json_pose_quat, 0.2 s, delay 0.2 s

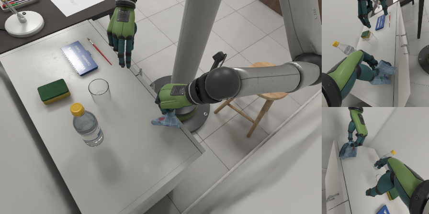R 467 61 168, 17 16 -97, 75 62 24, 84, tips 15 -2 125, 24 96 126, 6 96 125, -10 40 66, -21 39 60. L 482 276 123, -2 2 -100, -45 89 2, 0, tips 16 -43 122, 23 -58 125, 6 -57 124, -10 -43 56, -22 -42 51. Camera 749 451 684, -38 -31 -87, -71 70 6
{"right": {"position": [0.467, 0.061, 0.168], "rotation": [0.046, 0.420, 0.900, 0.110], "gripper": 0.084, "thumb": [0.015, -0.002, 0.125], "index": [0.024, 0.096, 0.126], "middle": [0.006, 0.096, 0.125], "ring": [-0.010, 0.040, 0.066], "little": [-0.021, 0.039, 0.060]}, "left": {"position": [0.482, 0.276, 0.123], "rotation": [0.006, 0.230, -0.973, -0.011], "gripper": 0.000, "thumb": [0.016, -0.043, 0.122], "index": [0.023, -0.058, 0.125], "middle": [0.006, -0.057, 0.124], "ring": [-0.010, -0.043, 0.056], "little": [-0.022, -0.042, 0.051]}}

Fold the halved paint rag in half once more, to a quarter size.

{"right": {"index": [0.024, 0.097, 0.126], "middle": [0.006, 0.096, 0.126], "little": [-0.021, 0.039, 0.059]}, "left": {"position": [0.454, 0.277, 0.124], "rotation": [0.005, 0.369, -0.929, -0.014], "thumb": [0.017, -0.051, 0.119], "index": [0.022, -0.053, 0.123], "middle": [0.006, -0.053, 0.122], "ring": [-0.011, -0.043, 0.055], "little": [-0.021, -0.042, 0.051]}}
